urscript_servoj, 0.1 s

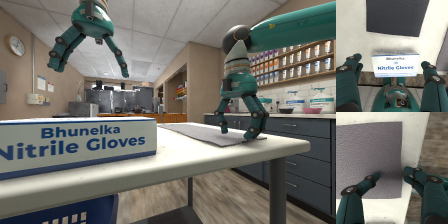R joints 133 103 -92 131 -74 85 49, 395 -303 879, 2 -1 -100, -99 -11 -2, 52, tips 0 -35 146, 12 34 147, -12 34 147. L joints 133 46 -58 83 -75 115 -17, 504 53 1039, 0 0 -100, 0 -100 0, 126, tips 0 75 145, 12 -74 147, -12 -74 147. Torso joints 333. Head -20 0. Camera 173 -30 927, 94 -33 0, -33 -94 0
servoj([2.3230, 1.7976, -1.6116, 2.2905, -1.2989, 1.4911, 0.8522]) # right
rq_move(150) # right
set_thumb([0.000, -0.035, 0.146]) # right
set_index([0.012, 0.034, 0.147]) # right
set_middle([-0.012, 0.034, 0.147]) # right
servoj([2.3182, 0.8039, -1.0138, 1.4491, -1.3073, 2.0079, -0.3040]) # left
rq_move(0) # left
set_thumb([0.000, 0.075, 0.145]) # left
set_index([0.012, -0.074, 0.147]) # left
set_middle([-0.012, -0.074, 0.147]) # left
set_torso([0.333])
set_head([-0.3410, -0.0042])

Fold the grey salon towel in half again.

servoj([2.3207, 1.7974, -1.6122, 2.2911, -1.2991, 1.4891, 0.8519]) # right
set_index([0.012, 0.034, 0.146]) # right
